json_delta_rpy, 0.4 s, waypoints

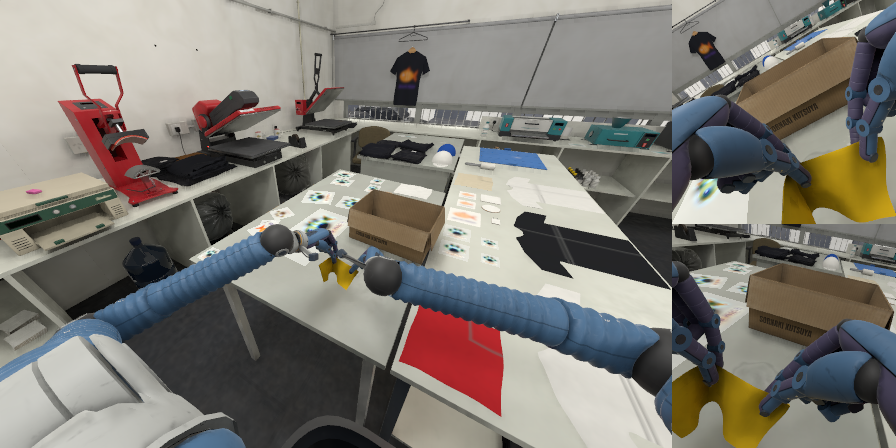R 572 262 132, 16 58 -80, 99 -7 14, 0, tips 12 31 144, 15 45 143, 6 36 78, -10 35 58. L 576 338 137, 33 -31 -89, -94 0 -34, 0, tips 17 -34 144, 15 -49 143, 6 -33 76, -9 -32 68. Camera 78 49 648, 73 41 -54, 49 -87 0

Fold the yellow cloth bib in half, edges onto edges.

{"right": {"position": {"x": -0.1, "y": -0.7, "z": 0.2}, "thumb": {"thumb_x": 4.9, "thumb_y": 33.9, "thumb_z": -5.6}, "index": {"index_x": 6.2, "index_y": -31.7, "index_z": -19.7}, "middle": {"middle_x": 1.1, "middle_y": -0.4, "middle_z": -3.0}, "ring": {"ring_x": 0.0, "ring_y": 0.0, "ring_z": -0.1}}, "left": {"position": {"x": 2.0, "y": 13.9, "z": 1.1}, "rotation": {"roll": 0.0, "pitch": 0.0, "yaw": 0.1}, "thumb": {"thumb_x": -1.9, "thumb_y": -3.6, "thumb_z": -0.2}, "index": {"index_x": 0.6, "index_y": 4.9, "index_z": -1.9}, "middle": {"middle_x": 0.0, "middle_y": -0.4, "middle_z": 2.0}, "ring": {"ring_x": 0.0, "ring_y": 0.0, "ring_z": 0.1}}}
